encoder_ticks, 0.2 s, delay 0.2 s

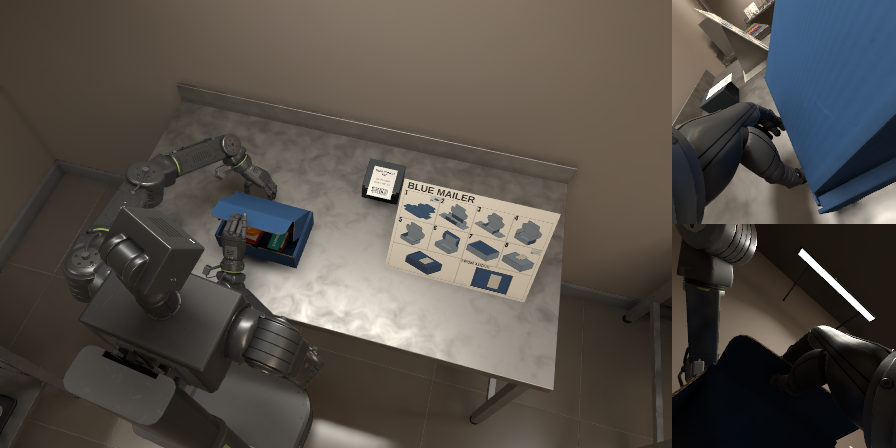R joints 9 8 -67 96 -121 -63 111, 416 87 213, 98 20 0, 0 0 100, 2, tips 13 28 105, 18 43 106, 3 42 105, -11 43 102, -24 88 86. L joints 72 20 -99 41 132 -63 -77, 583 119 59, -17 -2 -99, -11 99 0, 60, tips 13 -3 104, 18 -76 105, 4 -75 106, -10 -76 102, -23 -78 91. Torso joints 781. Base. Camera -162 -439 1444, 46 19 -87, 37 -93 0
2146,2145,1280,3141,676,1336,3310,2,13,28,105,18,43,106,3,42,105,-11,43,102,-24,88,86,2867,2281,921,2511,3553,1330,1169,60,13,-3,104,18,-76,105,4,-75,106,-10,-76,102,-23,-78,91,781,0,0,2048

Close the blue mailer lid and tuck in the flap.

2152,2140,1263,3090,647,1289,3352,0,15,49,96,17,30,100,4,36,102,-9,35,100,-24,87,87,2867,2281,921,2511,3553,1330,1169,60,13,-4,104,19,-76,105,4,-76,106,-10,-76,102,-23,-77,91,781,0,0,2048
